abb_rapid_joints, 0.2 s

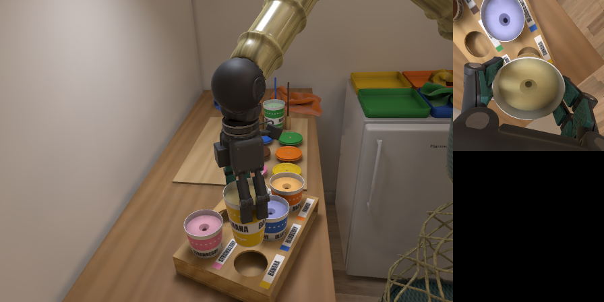R joints 129 -17 51 78 -34 -61 37, 665 344 1030, 0 0 -100, -47 88 0, 83. Torso joints 633. Camera 555 854 1438, 23 -84 -49, -97 -22 -8
MoveAbsJ [129.1,-17.3,51.0,77.7,-33.5,-60.6,36.6], vmax, fine, tool0;
g_MoveTo 83.5;
Set_torso [633.1];

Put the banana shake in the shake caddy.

MoveAbsJ [127.7,-17.7,50.5,78.1,-34.7,-59.2,37.3], vmax, fine, tool0;
g_MoveTo 79.6;
